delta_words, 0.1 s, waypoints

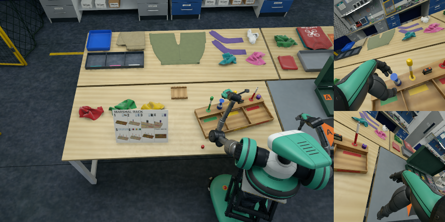R 966 1469 823, 0 100 0, 30 0 95, 96, tips 15 -12 123, 21 106 124, 4 106 125, -13 107 122, -28 104 102. L 483 1444 1030, 23 97 11, 37 1 -93, 42, tips 15 -18 125, 24 -76 125, 7 -75 125, -10 -40 66, -21 -40 59. Base. Camera 1725, 0 84 53, 100 0 0

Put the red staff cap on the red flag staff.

R right 1 L left 44 down 33 near 52 tipnear 1 cw 5 tipright 1 close 1t500500500i500500500r500500499l500500500 B500500500
